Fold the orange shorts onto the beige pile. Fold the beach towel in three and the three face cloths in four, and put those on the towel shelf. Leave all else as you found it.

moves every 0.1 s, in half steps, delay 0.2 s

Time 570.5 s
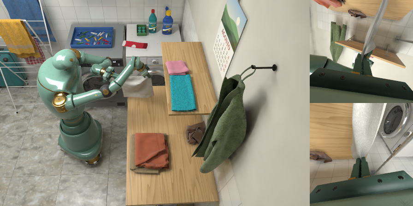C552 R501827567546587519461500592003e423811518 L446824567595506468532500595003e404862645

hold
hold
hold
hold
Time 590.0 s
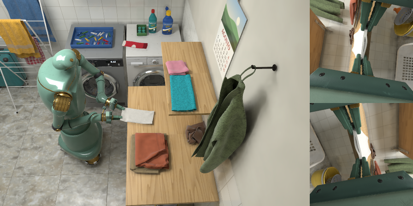C552 R446897517598518511518402502006e320895498 L449897540588520457482598508006e382888631

hold
hold
R504486500 L504486500
R509472501 L508472499500498500500
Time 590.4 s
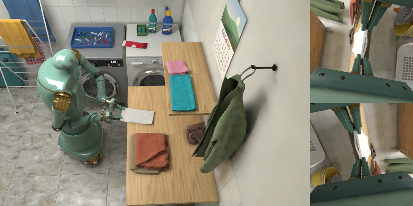C552 R446897517598518511518402502004e320895498 L449897540588520457482598508006e382888631

R511466500500498500500 L508466499
R511464500499496498500 L508464499499498498500
R522450500499494498500 L520452501499496498500
R533432502499494498500 L528436499499494498500
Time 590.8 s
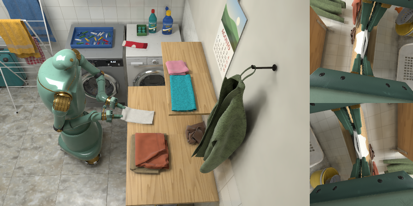C552 R448891517598518512518402502004e323896497 L450892540589519458482598508006e384888630

R538424502499494498500e573516487 L530426499499492498500
R536424503499492498500e576512490 L528424499499492498500
R534422503498492496500e582508490 L528422506499492498500
R535426505500494496500 L530424509498494496500
